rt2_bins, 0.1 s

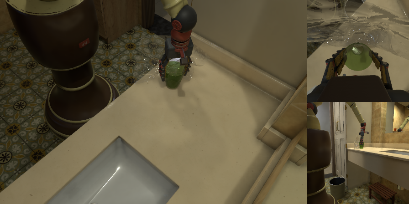R 663 96 856, -6 6 -100, 61 79 1, 81. Camera 1045 -508 1623, -37 46 -81, 75 66 3

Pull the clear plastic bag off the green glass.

0 129 127 133 128 128 127 117
